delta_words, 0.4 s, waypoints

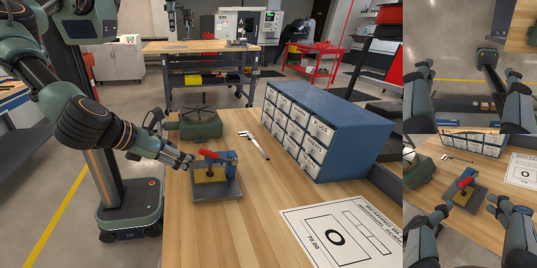R -59 297 404, 62 63 47, 60 1 -80, 62, tips 0 -40 146, 12 39 146, -12 39 147. L -189 42 1421, 0 100 0, 12 0 -99, 126, tips 0 75 145, 12 -74 147, -12 -74 147. Camera 499, -1 51 86, 100 1 0

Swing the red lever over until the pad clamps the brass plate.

R left 1 down 1 near 2 tipnear 1 ccw 1 close 1t500500500i500500500m500500500 L right 1
